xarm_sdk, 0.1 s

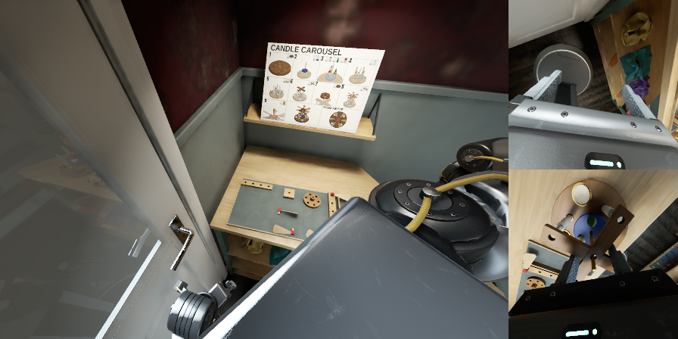R 7 -707 158, -2 7 -100, -99 11 3, 52. L 253 -19 60, 13 -22 -97, 7 -97 23, 110. Base. Head -38 47. Camera 113 -50 748, 54 -42 -73, -62 -79 0
right.set_servo_cartesian([7.2, -706.8, 158.1, 178.2, 3.7, -96.7])
right.set_gripper_position(404)
left.set_servo_cartesian([252.6, -18.5, 59.9, 166.5, -6.4, 5.9])
left.set_gripper_position(850)
base.move(0.0, 0.0, 0.0)
head.move(-38.1, 46.6)

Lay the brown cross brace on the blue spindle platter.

right.set_servo_cartesian([7.2, -707.1, 155.8, 178.2, 3.7, -96.7])
right.set_gripper_position(328)
left.set_servo_cartesian([252.6, -18.6, 59.7, 166.5, -6.4, 5.9])
base.move(-0.1, -0.1, 0.0)
